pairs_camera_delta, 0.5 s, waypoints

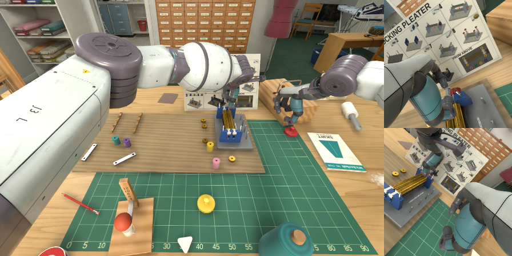R 359 -43 686, 0 75 66, -18 -65 74, 18, tips 24 31 134, 25 85 135, 8 54 92. L 179 -118 859, 0 75 66, 11 66 -75, 10, tips 24 -36 133, 26 -78 135, 9 -54 82. Base. Head 0 41. Camera 584, 0 -75 -66

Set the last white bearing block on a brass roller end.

R: position x=-1 y=+0 z=-1 rotation rx=+0.1 ry=+0.4 rz=+0.4 grip=+1 thumb thumb_x=+0 thumb_y=-1 thumb_z=+1 index index_x=+0 index_y=+0 index_z=-1 middle middle_x=+0 middle_y=+1 middle_z=-1 | L: position x=-1 y=+4 z=+3 rotation rx=+0.4 ry=+0.1 rz=+0.1 grip=-4 thumb thumb_x=+0 thumb_y=-3 thumb_z=-1 index index_x=+0 index_y=+3 index_z=-1 middle middle_x=+0 middle_y=+0 middle_z=+0 | base forward=+0 left=+0 turn_left=+0.0 | head pan=+0.0 tilt=+0.1
